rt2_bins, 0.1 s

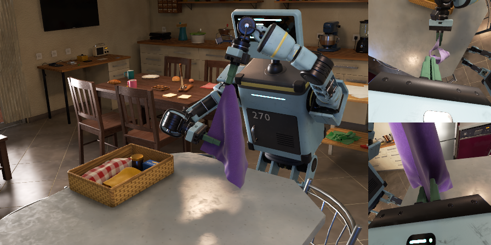R 530 -23 1096, -26 91 -31, 96 27 0, 5. L 514 20 1351, 29 -17 -94, -95 -13 -27, 1. Base. Camera 1773 805 1685, -74 -59 -32, -62 79 -3

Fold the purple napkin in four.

0 128 128 128 128 128 128 237 128 128 128 128 128 128 255 128 128 128
